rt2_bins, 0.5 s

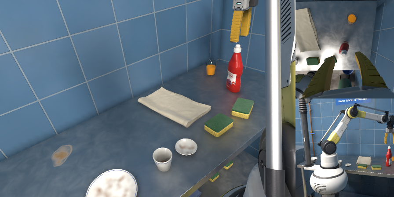R 482 -503 252, 0 0 -100, 18 -98 0, 69. Camera 13 246 532, 73 -41 -55, -56 -82 -14

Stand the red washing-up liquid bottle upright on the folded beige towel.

0 128 132 86 129 128 128 126
